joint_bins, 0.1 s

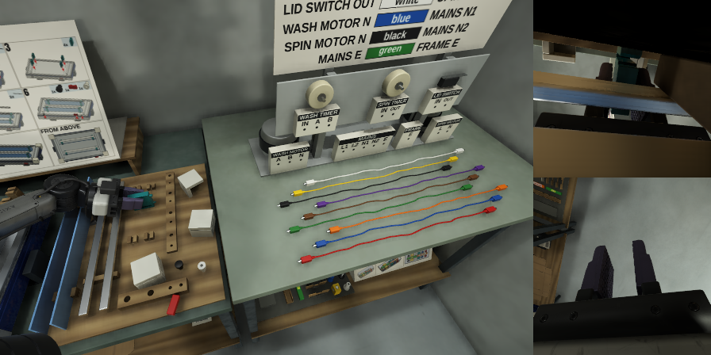R joints 122 78 -74 141 111 -104 66, 303 -321 383, 39 0 -92, -1 -100 0, 25. L joints 113 122 -133 93 -32 49 -96, 282 626 38, 76 -46 -46, 52 86 0, 24. Torso joints 304. Base. Head 44 48. Camera 217 54 624, 48 46 -74, 69 -72 0

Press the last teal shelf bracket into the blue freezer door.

128 128 128 128 128 128 128 69 128 128 128 128 128 128 128 0 128 128 128 128 128 128
